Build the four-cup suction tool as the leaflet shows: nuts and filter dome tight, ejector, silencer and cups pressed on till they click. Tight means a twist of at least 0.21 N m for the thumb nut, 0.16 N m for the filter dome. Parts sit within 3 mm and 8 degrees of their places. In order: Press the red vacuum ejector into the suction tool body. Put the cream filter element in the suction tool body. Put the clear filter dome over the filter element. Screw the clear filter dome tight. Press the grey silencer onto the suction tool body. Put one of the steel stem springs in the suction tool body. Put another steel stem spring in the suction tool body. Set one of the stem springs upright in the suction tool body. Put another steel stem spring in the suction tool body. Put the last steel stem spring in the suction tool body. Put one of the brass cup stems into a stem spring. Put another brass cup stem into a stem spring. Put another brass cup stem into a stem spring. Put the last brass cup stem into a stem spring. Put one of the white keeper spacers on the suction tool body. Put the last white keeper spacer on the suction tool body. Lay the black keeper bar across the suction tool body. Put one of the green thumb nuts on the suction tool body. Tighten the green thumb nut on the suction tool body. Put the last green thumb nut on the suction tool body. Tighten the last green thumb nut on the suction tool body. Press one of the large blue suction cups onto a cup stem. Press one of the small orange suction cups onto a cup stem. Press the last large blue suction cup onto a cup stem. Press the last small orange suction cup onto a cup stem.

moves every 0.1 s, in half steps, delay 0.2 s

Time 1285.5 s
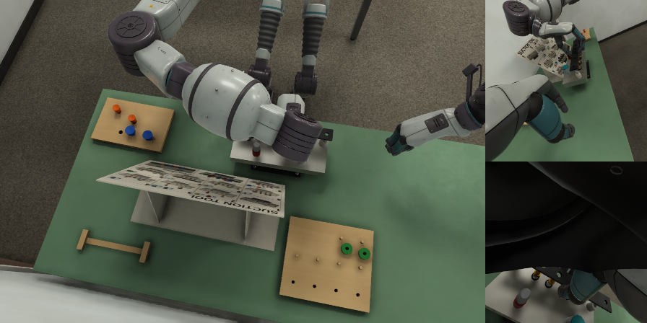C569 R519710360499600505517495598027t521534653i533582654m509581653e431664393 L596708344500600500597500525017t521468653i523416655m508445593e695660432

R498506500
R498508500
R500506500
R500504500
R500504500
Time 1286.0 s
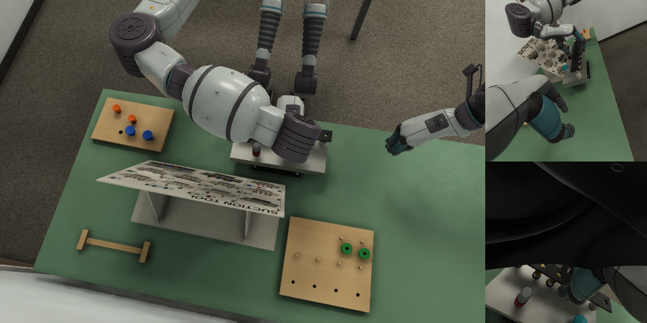C569 R519712360499600505517495598027t521534653i533582654m509581653e430665393 L596708344500600500597500525017t521468653i523416655m508445593e695660432

hold
hold
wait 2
R500500500498500500500
hold
R498502502
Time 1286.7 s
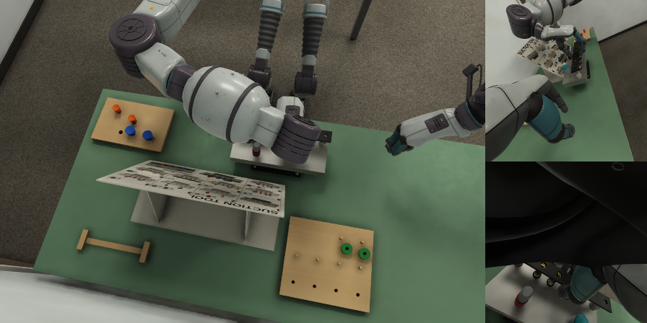C569 R519713360499600505517495598027t521534653i533582654m509581653e430665393 L596708344500600500597500525017t521468653i523416655m508445593e695660432

hold
R500502500
hold
R500502500
R500502500
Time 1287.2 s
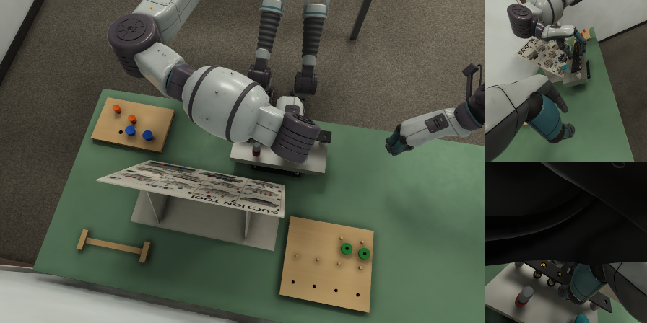C569 R519713360499600504517496598027t521534653i533582654m509581653e430665393 L596708344500600500597500525017t521468653i523416655m508445593e695660432

R500502500
R500502500
hold
R500502500
hold
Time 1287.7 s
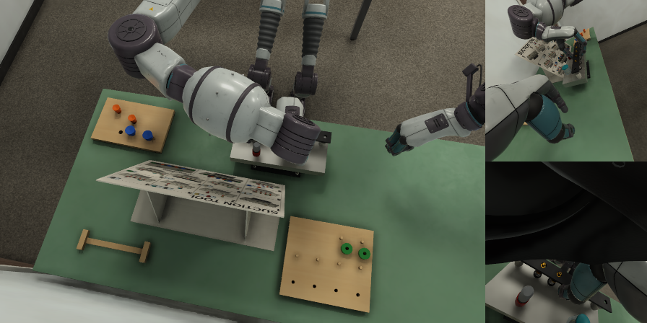C569 R519714360499600504517496598027t521534653i533582654m509581653e430666393 L596708344500600500597500525017t521468653i523416655m508445593e695660432

hold
R500500502
hold
hold
hold
R500500498
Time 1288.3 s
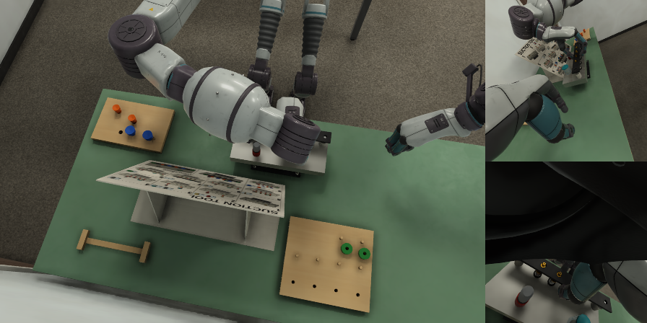C569 R519714361499600504517496598027t521534653i533582654m509581653e430666393 L596708344500600500597500525017t521468653i523416655m508445593e695660432

hold
R500502498e502494500
R500502500
R500504500t499511497i500496499m500495498
R498504500
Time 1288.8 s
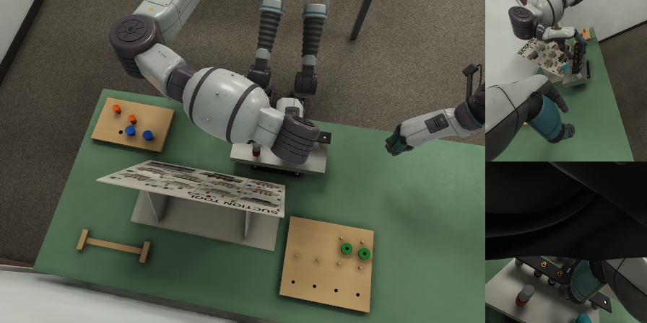C569 R519715360499600504517496598027t521534653i533582654m509581653e430665393 L596708344500600500597500525017t521468653i523416655m508445593e695660432

R498504498
R500504498
R500504500
R500504500
R500504500
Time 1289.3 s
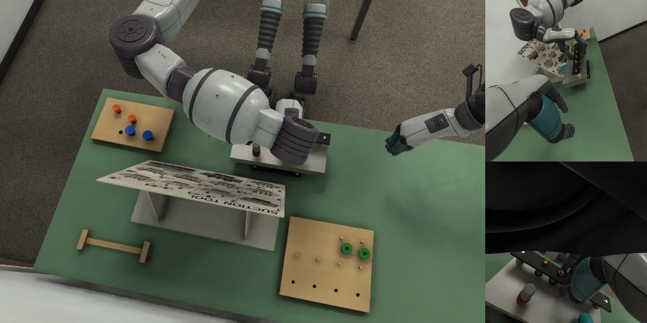C569 R519716360499600504518496598027t521534653i534582654m509582653e430666393 L596708344500600500597500525017t521468653i523416655m508445593e695660432

R500504500
R500502500
R500502500
R502502500
R502502500
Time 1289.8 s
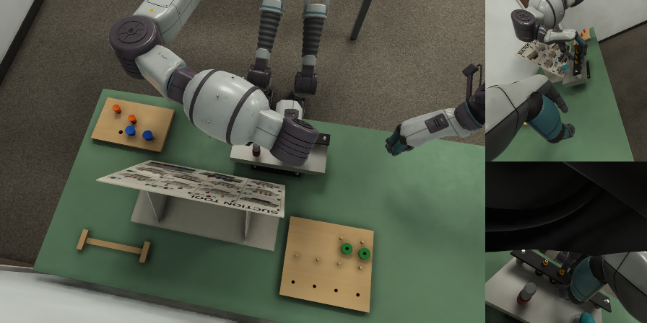C569 R519717360499600504518496598027t521534653i534582654m509582653e430667393 L596708344500600500597500525017t521468653i523416655m508445593e695660432

R500502500
hold
R498502500
hold
R500504500
Rt501510498i500495499
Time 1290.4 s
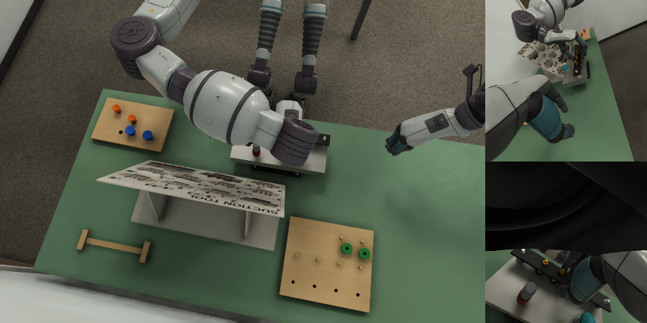C569 R519718360499600504518496598027t521534653i534582654m509582653e430667393 L596708344500600500597500525017t521468653i523416655m508445593e695660432

R500502500
hold
Rt501507499i499494499m499494499
Rt500503499i500497499m500497499
Rt500500499i500500499m501500500
Rt500499500i500501500m500501500
Ri500501500m500501500
R500500500t500499500i500501500m500501499
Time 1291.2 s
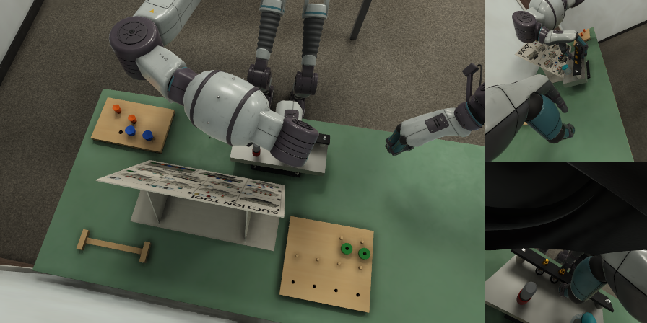C569 R519718360499600504517496598024t521537652i534581654m509582653e430668393 L596708344500600500597500525017t521468653i523416655m508445593e695660432

Rt500499500i500501500m500501500
Rt500494500i500506500m500505500
Rt500489501i500508501m500509501
Rt501488501i500507500
Rt501493501m500504501
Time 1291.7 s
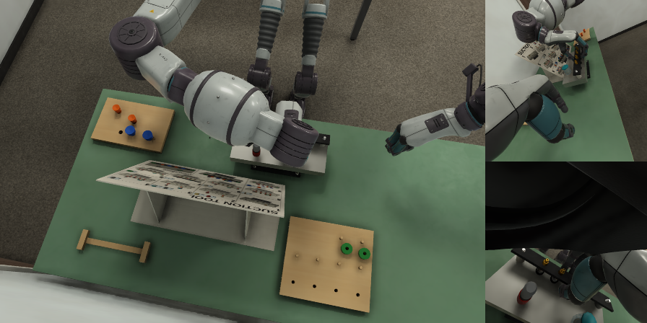C569 R519718360499600504518496598032t521533652i534586654m509585653e430668393 L596708344500600500597500525017t521468653i523416655m508445593e695660432

hold
hold
Rt500501500
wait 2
Lt500501500i500498500m500500501
Lt500511502i500487502m500500513
Lt500527502i504471502m499482542
Lt500539499i509463499m498455556
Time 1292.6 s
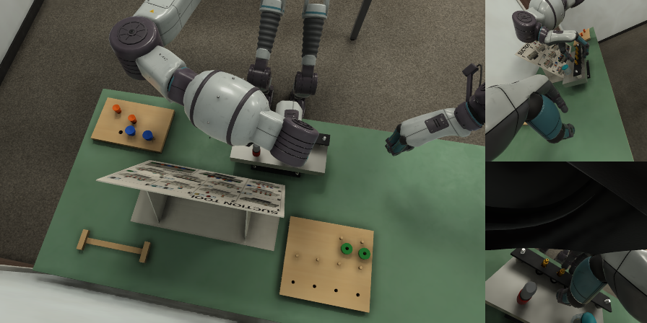C569 R519718360499600504517496598046t521525653i534591654m509591655e430668393 L596708344500600500597500525018t521468653i523415655m508445594e695660432

Lt501532498i508472498m500430546
Lt500522496i508481496m502440521
Li504491498m502469503
Lm502487499
hold
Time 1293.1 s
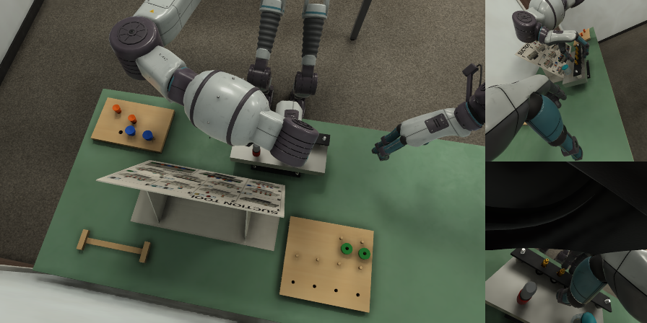C569 R519718360499600504517496598046t521525653i534591654m509591655e430668393 L596708344500600500597500525116t522511653i532373654m508377655e695660432

hold
Lt500501500
hold
hold
R498490500 L492502487t500492502i500503501m500503500
